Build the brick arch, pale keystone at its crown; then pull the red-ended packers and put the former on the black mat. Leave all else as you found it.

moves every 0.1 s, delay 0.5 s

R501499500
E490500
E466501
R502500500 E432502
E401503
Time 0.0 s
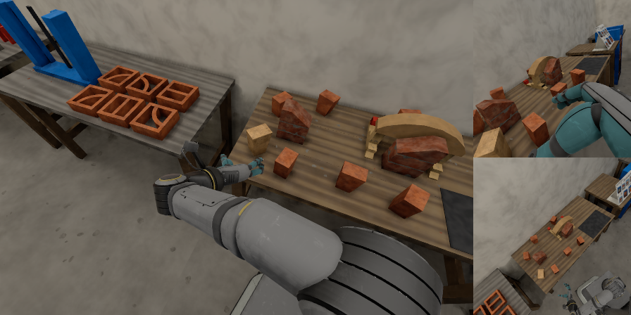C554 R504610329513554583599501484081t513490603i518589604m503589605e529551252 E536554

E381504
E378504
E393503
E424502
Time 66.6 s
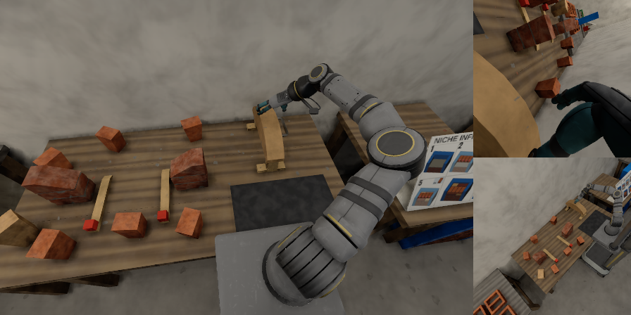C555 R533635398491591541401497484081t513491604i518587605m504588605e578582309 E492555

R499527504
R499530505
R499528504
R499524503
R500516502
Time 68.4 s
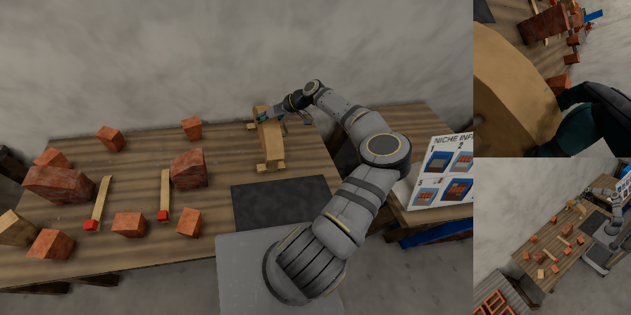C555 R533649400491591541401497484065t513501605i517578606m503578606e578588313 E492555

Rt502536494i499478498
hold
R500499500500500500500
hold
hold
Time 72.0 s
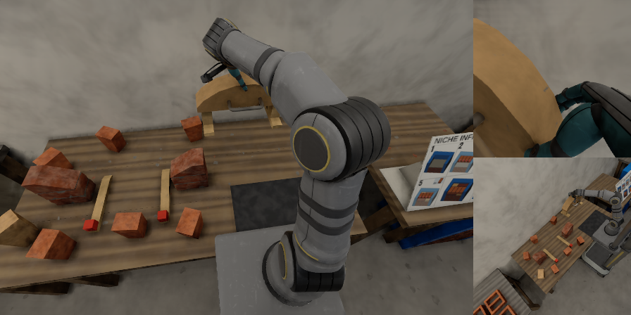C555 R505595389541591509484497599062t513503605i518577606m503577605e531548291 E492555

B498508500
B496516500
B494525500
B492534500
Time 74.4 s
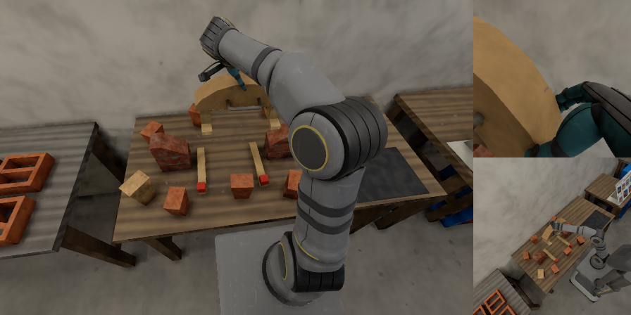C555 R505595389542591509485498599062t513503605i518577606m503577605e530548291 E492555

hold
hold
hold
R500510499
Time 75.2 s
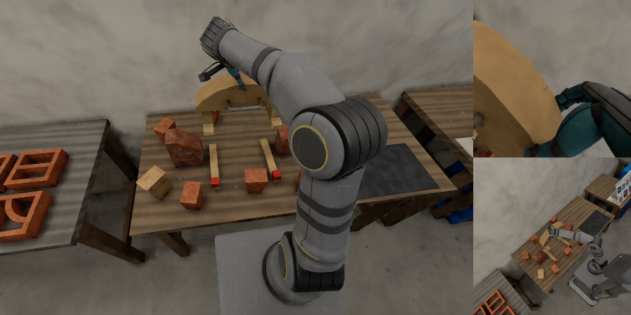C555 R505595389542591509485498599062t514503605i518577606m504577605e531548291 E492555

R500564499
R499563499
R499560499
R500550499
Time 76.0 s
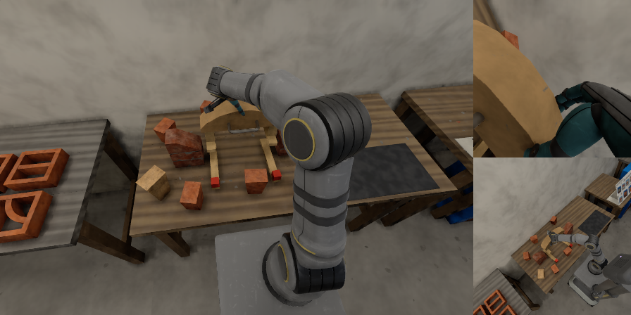C555 R504623389542590509485497599062t514503605i518577606m504577605e530551297 E492555

hold
hold
hold
hold
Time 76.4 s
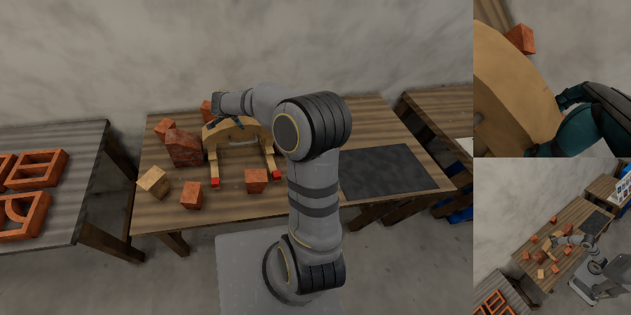C555 R504638389542591509485498599062t514503605i518577606m504577605e527554302 E492555

R501496500
hold
hold
hold
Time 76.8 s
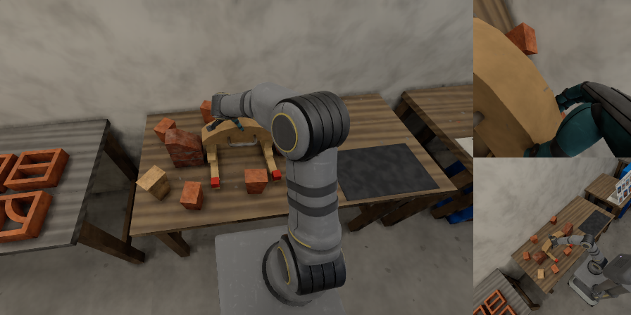C555 R504639389541591509485498599062t514503605i518577606m504577605e527554302 E492555

R502504500499500499500
R503511500
R503515500
R502512500499499499500
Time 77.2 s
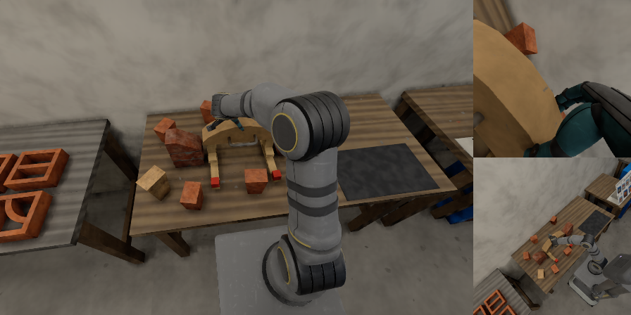C555 R504639389541591509485498599062t514503605i518577606m504577605e527554302 E492555

R501506499
hold
R500499499500500500500
hold
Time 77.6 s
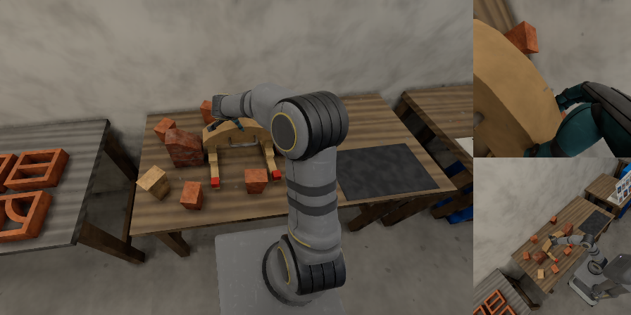C555 R505640389542590508485498599062t514503605i518577606m504577605e527555303 E492555

hold
hold
R501501499t499519499i500489500m500493499
Rt501500500i500499500m500499500
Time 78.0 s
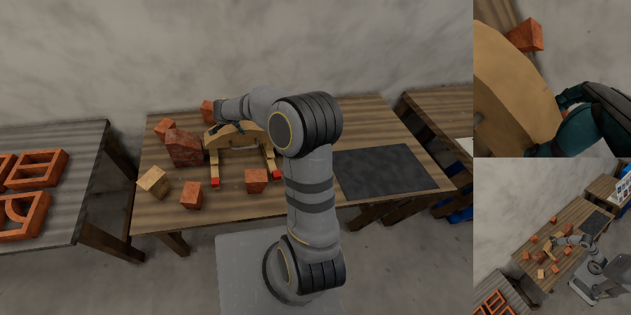C555 R505644389543590508484499599062t514503605i517577606m504577605e526556305 E492555

Rt500499500i500501500m500501500
Rt500498500i500501500m500501500
R500500500t500499500i500502500m500502500
R500497500t500498500i500502500m500502500
R499487500t500492499i500505500m500509500
R501477503t499492499i500505500m500508500
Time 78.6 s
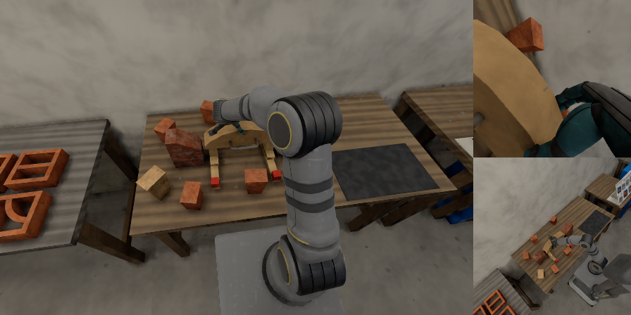C555 R505644389543590508484499599065t514501605i518579605m504579605e526556305 E492555

R513476512501498498500i500505500
R528482523501496496500m500501500
R541492531501494495500
R548499536501493495500i500501500e518508513
R551503537502492495500e519510516
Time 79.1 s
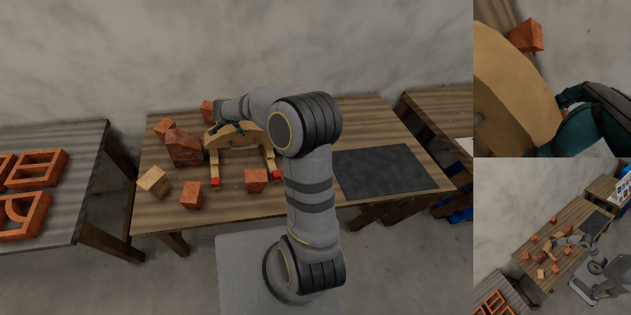C555 R505642389543590508484499599076t514496604i518583605m504585605e527556304 E492555

R552504538502492495500
R553504538502492494500
R552505538502493494500
R552505538502493494500
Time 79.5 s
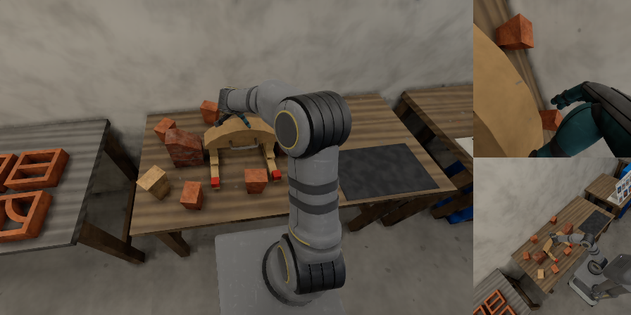C555 R513637396546588510480499598081t513491604i518585605m504588605e530556306 E492555

R552505537502493495500
R551505536502493495500
R548504534502493495500
R540504529502494496500
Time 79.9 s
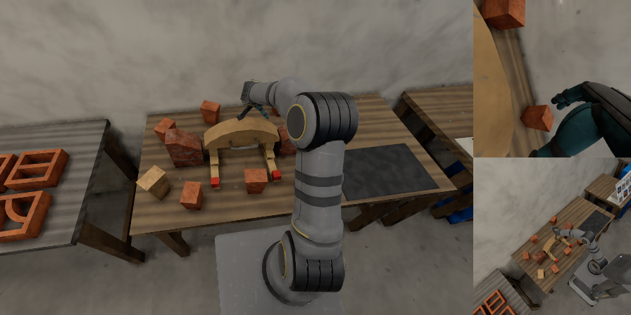C555 R530639409550585516471499596081t513491604i518587605m504588605e537561312 E492555

R531503522502495496500
R520501513
hold
hold
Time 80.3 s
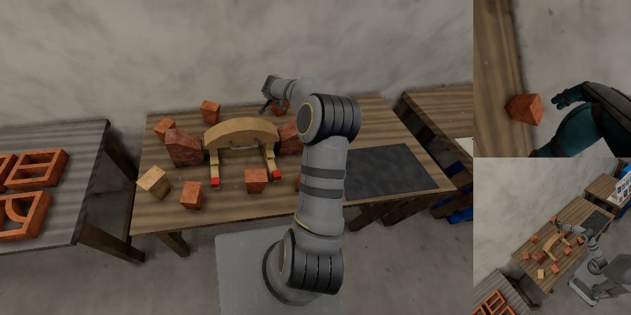C555 R547640421554582521464500593081t513491604i518587605m504588605e544568318 E492555

hold
hold
hold
hold
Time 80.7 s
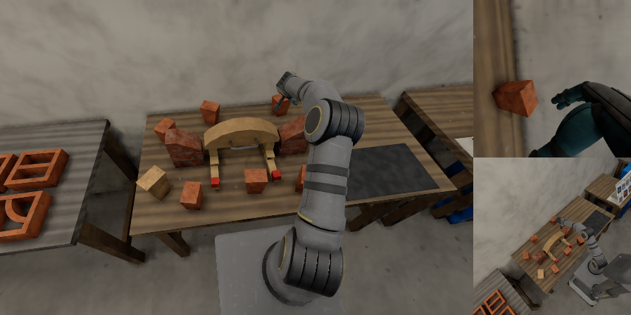C555 R556641428556579525459500591081t513491604i518587605m504588605e548574321 E492555

hold
R499500501
hold
hold
R499500500
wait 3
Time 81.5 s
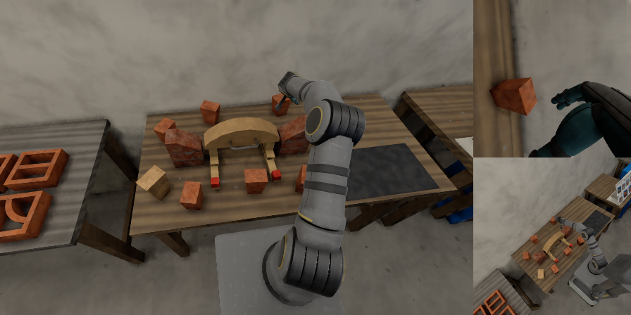C555 R557641429556579526459500591081t513491604i518587605m504588605e548574321 E492555

B504500500
B516501500
B532501500
B545501500
B550501500
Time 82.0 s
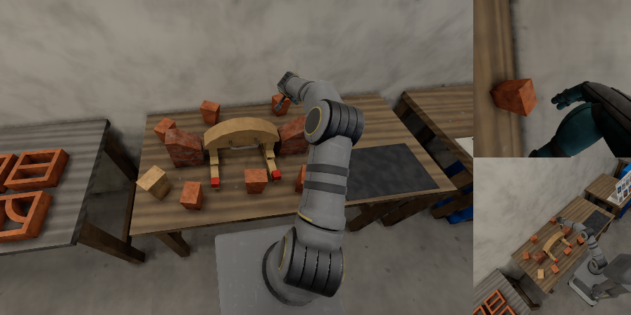C555 R556641429556579526459500591081t513491604i518587605m504588605e548574321 E492555

B547501500
B536501500
B521500500
hold
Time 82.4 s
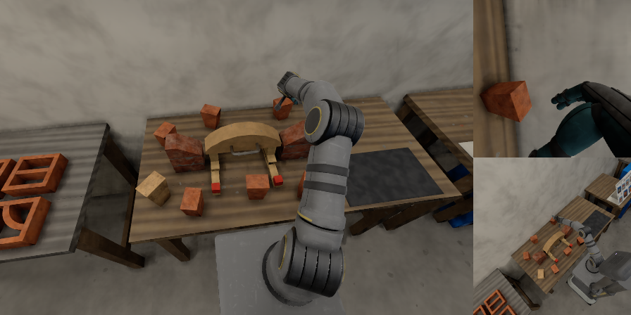C555 R556641429556579526459499591081t513491604i518587605m504588605e548574320 E492555

hold
hold
hold
hold
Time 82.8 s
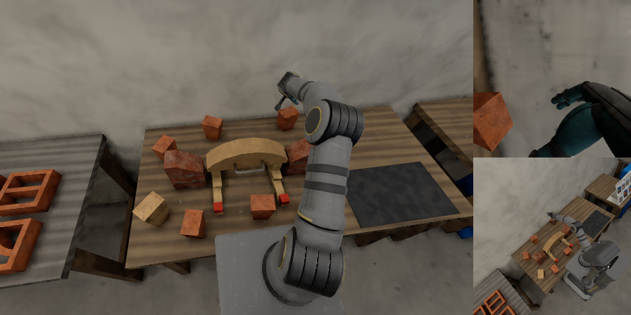C555 R556642428556579525459500591081t513491604i518587605m504588605e548574319 E492555

hold
hold
R501513500t500502501i500498501m499498500
R502526500
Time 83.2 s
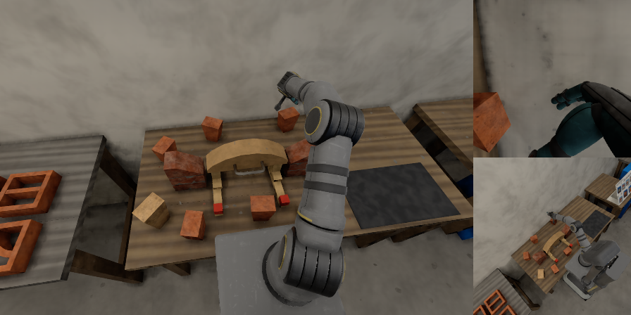C555 R556641429556579526459500591081t513491604i518587605m504588605e548574321 E492555

R502534500
R501532500t500501500
R500522499
R500512499
hold
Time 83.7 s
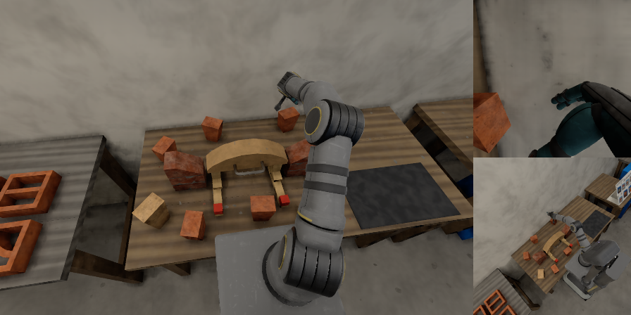C555 R556642429556579526459499591081t513492604i518587605m504587605e548574321 E492555

hold
hold
hold
hold
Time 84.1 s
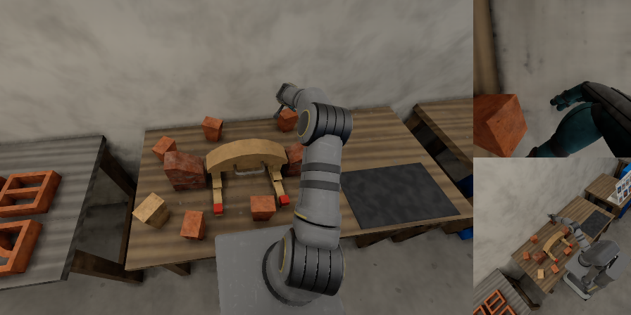C555 R556652429556579526459500591079t513494604i518584606m503586605e545578324 E492555

hold
R501500500
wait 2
R504511502
R506522503
R508533504499500500500
R509537504
R509535504
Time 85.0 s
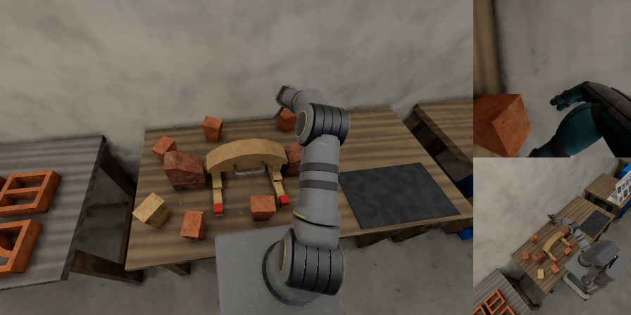C555 R557653429556579526459500591079t513493604i518584606m503586605e545578324 E492555

R508531504
R505520502
R503510501
hold
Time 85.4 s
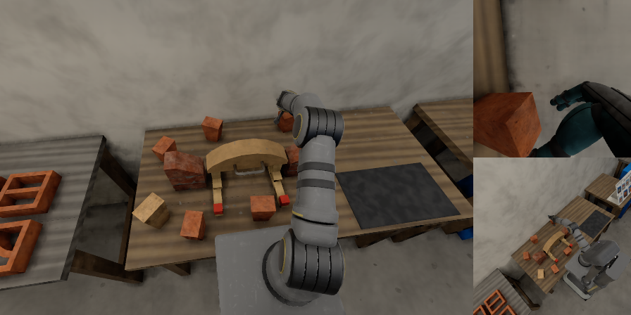C555 R559661430556579525459500591079t513493604i518584606m503586605e544582326 E492555

hold
hold
Rt500507501i500498500m500495500
Rt500513501i500492500m500489500
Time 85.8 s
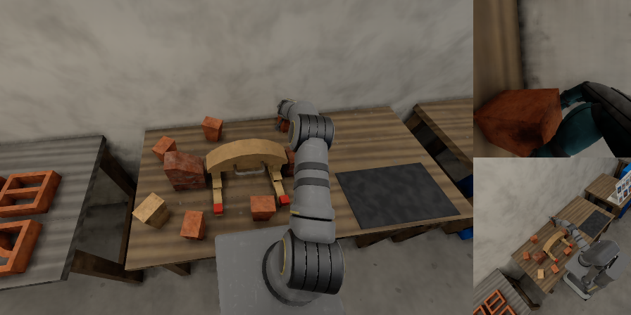C555 R561670431556579525459500591079t513493604i518584606m503586605e543590329 E492555

Rt500513500i500498500m500488500
R501500500t500510500i500506499m500488500
Rt500509499m500488500
Rt500500499i500502500m501500500
Rt500513499i500490501m500497499
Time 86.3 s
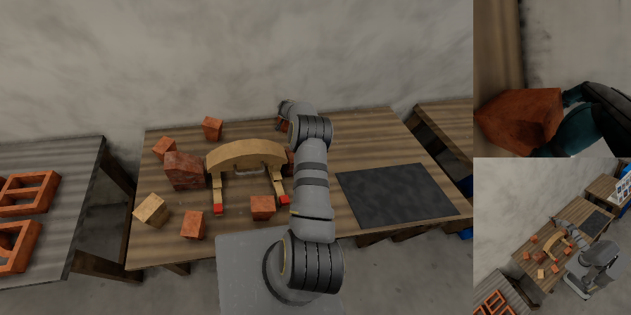C555 R561670431556579525459500591070t513499605i518581607m503581605e543590329 E492555

Rt501526496i499480502m500493498
Rt502535493i499476501m500488498
Rm500487498
Rt503534491i500483498m500484497
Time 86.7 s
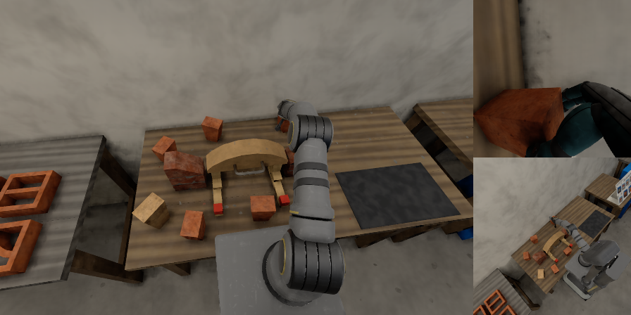C555 R561670431556579525459500591061t513506604i518586605m503573606e543590329 E492555

hold
hold
Ri500484499
hold
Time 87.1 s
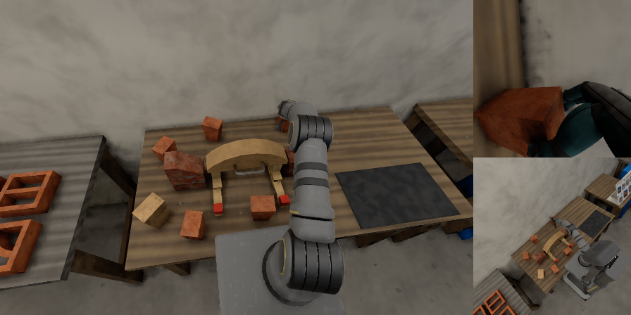C555 R561671431556579525459501591052t513509604i517574607m503574605e543590330 E492555

hold
R499487500
R499474497500500502500
R498459487499501505500
R497450474498503509500t499533491
R495446463497504512500
R494446456496505515500
R494447453495505516500
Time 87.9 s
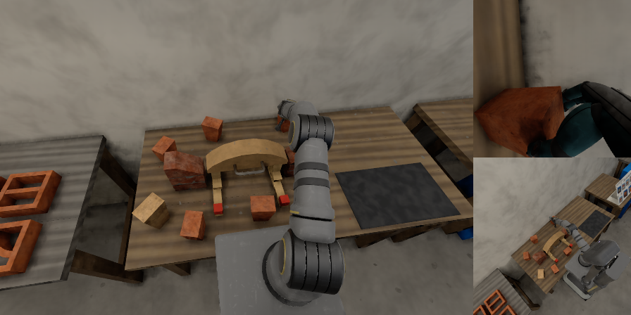C555 R561668430556579525459501591052t516509604i518574606m503573605e544588328 E492555

R495450450494505517500t498533491m501484497
R497453448494505519500
R499457446494506521500e533473447
R503463443493507522500e533479445
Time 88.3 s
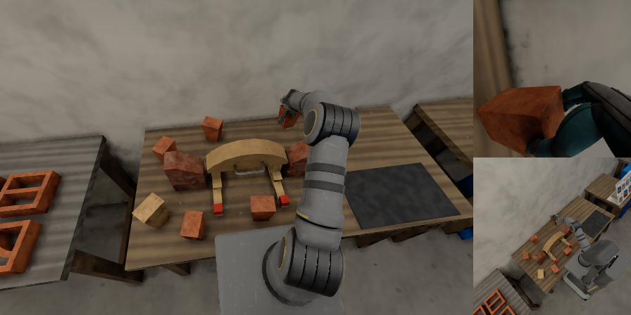C555 R560655422549585521462499592052t516509604i518574606m503573605e548577323 E492555

R506469441493508524500
R511477438492508525500
R513484438492508526500
R514494441492508526500
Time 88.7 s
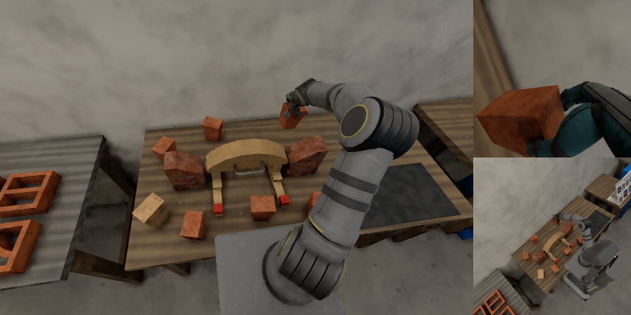C555 R559640406532594513468497595052t514509604i518574606m504574605e558562308 E492555

R512503448493507523500
R507513464495505517500
R503518480
R500516492499501505500
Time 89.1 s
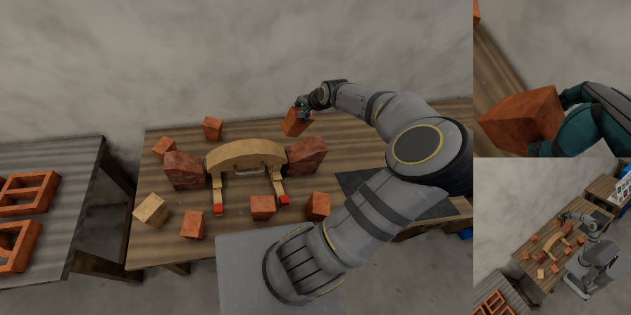C555 R561631384504600503478498598052t512509604i518574606m504574605e570556285 E492555

hold
hold
hold
hold
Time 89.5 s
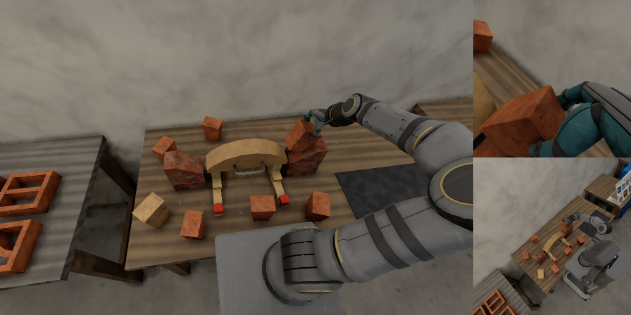C555 R563634371485599497484500599052t511509604i518574606m504574605e576557275 E492555

R501499500499501505500t504533492
R501501499499501509500
R502503499499502514500
R503504498499502517500
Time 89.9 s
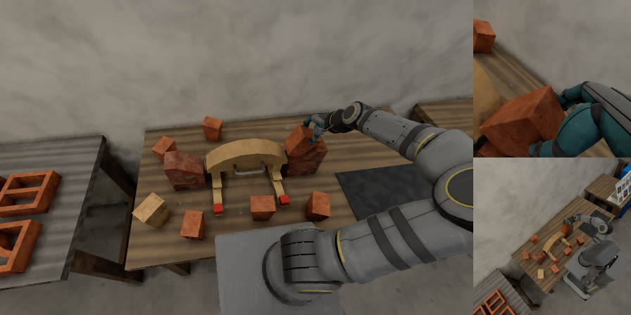C555 R563637370483598497485500599052t511510604i518574606m504574605e578559274 E492555

R503505498498503518500
R502506498498502517500
R500509499499502512500
R499511500500501507500
R498512500
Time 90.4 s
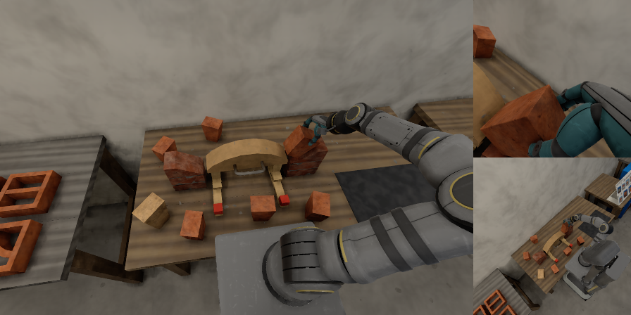C555 R563638370473596496486500599052t512509604i518574606m503574605e584564273 E492555

R498510500
R499506500
hold
Rt505534491
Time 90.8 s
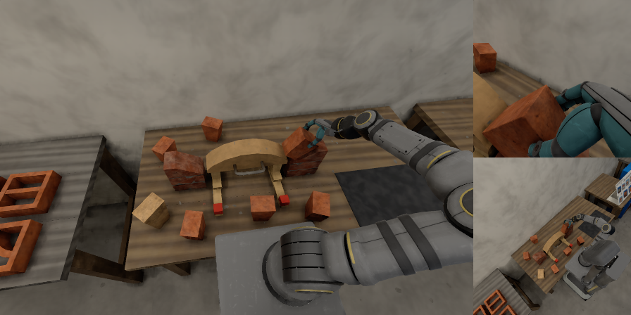C555 R563641369457590495489500599052t512509604i518574606m503574605e590571273 E492555

hold
hold
R499502500t502518498i500492500m500492499
Rt499500500i500499500m500499500
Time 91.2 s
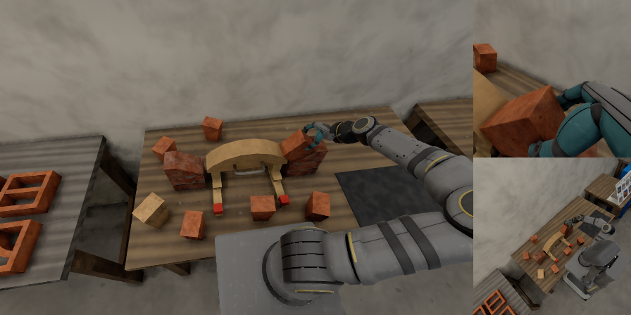C555 R562644369456589496489499599052t512509604i518574606m503574605e591573273 E492555

Rt500499500i500501500m500501500
Rt500499500i500502500m500501500
R499500500t500499500i500502500m500502500
R500497500t500498499i500502500m500502500
R503486500t501490499i500509499m500509500
R504473501500499500500t501485499i500511498m500513500
R500459501501497499500t501488500m500509500e492488492
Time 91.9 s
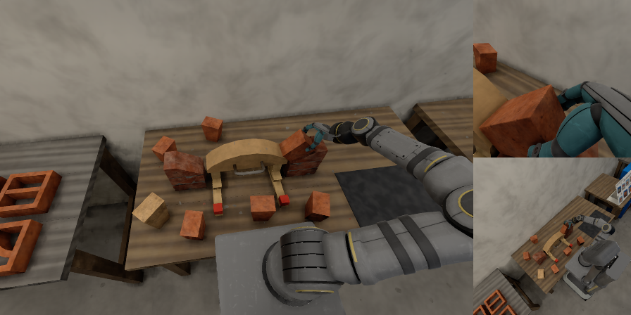C555 R562645369456589496489499599056t511507604i518576606m503576605e591573274 E492555

R491452502502494497500i500505499m500503500e490485493
R472459502503491495500m500498500e488484498
R452473503504488494500e486484505
R438487503504487494500i500498501
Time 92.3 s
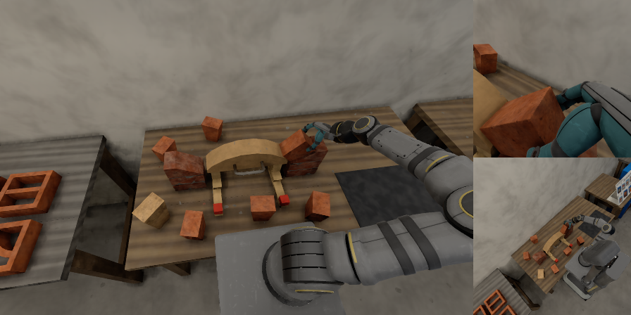C555 R563641369456590496489499599072t512499604i518584605m503584605e590572273 E492555

R432495503504486494500t500501501i500497501
R430499503504486494500
R429501503505486494500
R429502502505486494500
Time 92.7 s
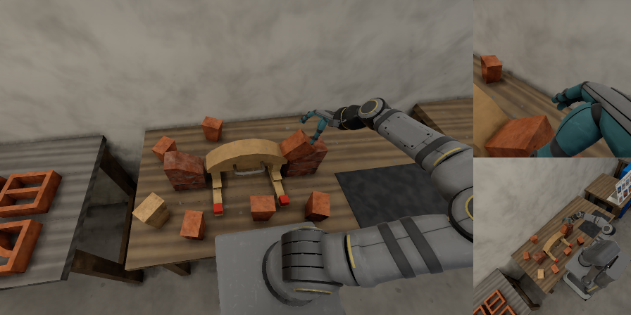C555 R558629369459591495482497598081t512492604i518589604m503587605e587568271 E492555

R429502502505487494500
R429501502505487494500
R430501502505487494500
R430501502505486494500
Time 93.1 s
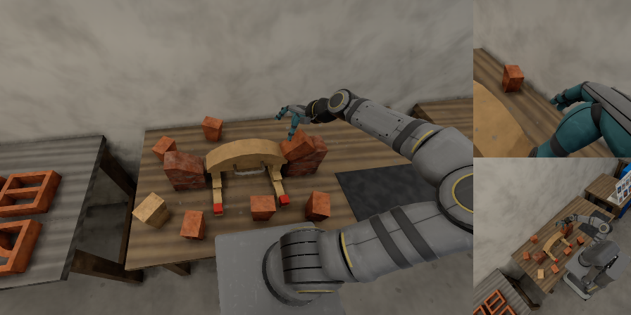C555 R537627370467594493467495594081t512493604i518586605m503586605e582563276 E492555

R430501503505486494500
R429501503505487494500
R429501503505487493500
R430501502505487493500
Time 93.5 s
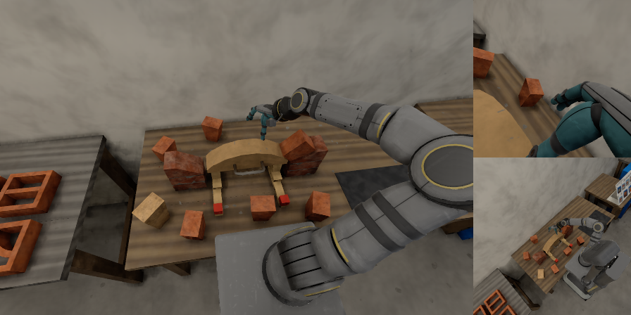C555 R511628371476597494451493587080t512493604i518586605m503586605e571557287 E492555

R430501501505487494500
R430501502505487494500
R429502502505486494500
R429502502505486494500e456517528
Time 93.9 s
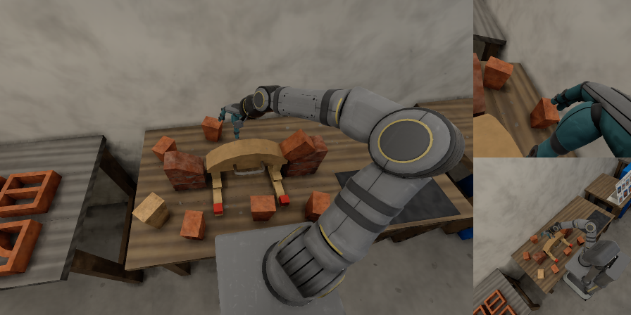C555 R491628371483598496439493579080t512493604i518586605m503586605e562555295 E492555

R430504502505486494500e455521528
R431507504505487494500e453527527
R433512507505487494500
R438521511505488494500
